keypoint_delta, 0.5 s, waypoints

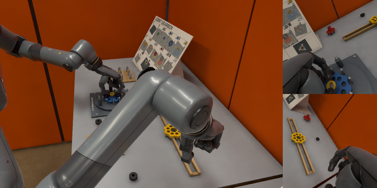R 127 397 387, 0 100 0, 68 0 73, 15, tips 17 24 108, 26 68 109, 6 44 75, -13 40 67. L -125 515 851, 2 99 -16, -93 -4 -35, 7, tips 18 -28 108, 25 -60 108, 6 -45 63, -14 -43 57. Base. Camera 559, 0 52 85, 100 0 0

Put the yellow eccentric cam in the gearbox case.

R500500500497500497503500503t500500500i500499500m500500499r500500500 L500507499507501503493500498t501494498i500505498m500500500r500500500 B500500500
